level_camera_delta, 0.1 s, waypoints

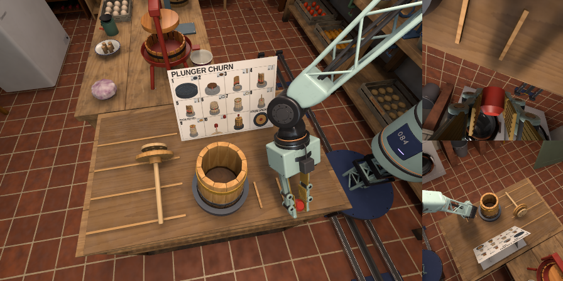R 267 667 141, 24 80 -55, 91 2 42, 35. Camera 1593, -2 86 51, 100 2 0

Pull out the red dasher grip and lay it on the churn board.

R525526536477490485465
